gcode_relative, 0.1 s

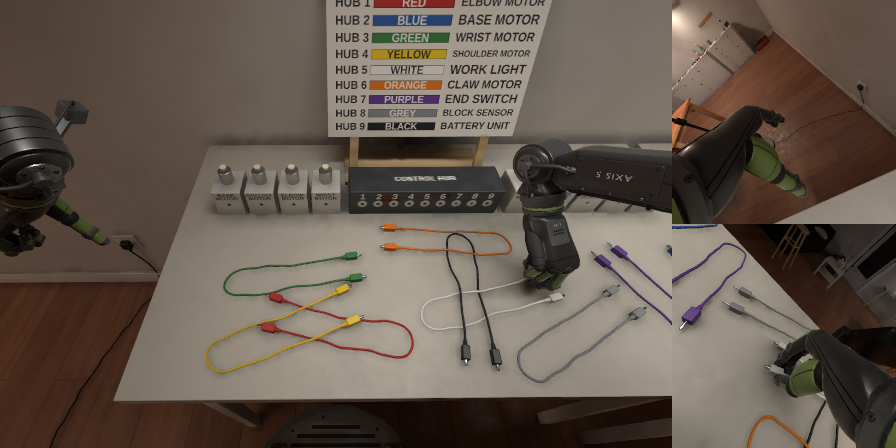R 394 -381 17, 1 -4 -100, -97 -26 0, 5, tips 15 36 125, 25 57 126, 6 57 125, -10 40 62, -21 40 56. L 382 426 147, 3 0 -100, -1 -100 0, 96, tips 15 12 123, 23 -106 124, 6 -106 125, -10 -40 66, -21 -39 60. Base. Head 0 52. Camera 98 0 550, 62 0 -79, 0 -100 0

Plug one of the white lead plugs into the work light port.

T1 G91 G1 X-0.7 Y1.4 Z9.4 A0.0 B0.0 C0.0 S0.0
T1 M100 (index) -0.5 -1.1 0.0
T1 M100 (ring) 0.1 0.0 -1.8
T1 M100 (little) -0.4 -0.2 -1.6
